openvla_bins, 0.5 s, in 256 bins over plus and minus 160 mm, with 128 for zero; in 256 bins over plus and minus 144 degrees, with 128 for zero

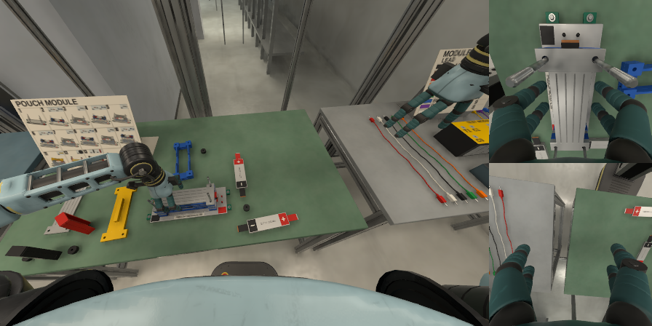R 440 -101 415, 0 58 82, -97 20 -14, 112, tips 19 -66 131, 19 66 131, -19 66 131, -19 -66 131. L -248 121 576, 4 57 82, -12 -81 57, 67, tips 19 42 131, 19 -42 131, -19 -41 131, -19 41 131. Base. Head 0 54. Camera 620, 0 -58 -81

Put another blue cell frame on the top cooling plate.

128 128 128 128 128 128 255 128 128 128 128 128 128 128 128 128 128 128 128 127 107 114 128 125 124 166 128 130 128 128 126 128 128 126 128 128 129 128 128 128 128 128 128
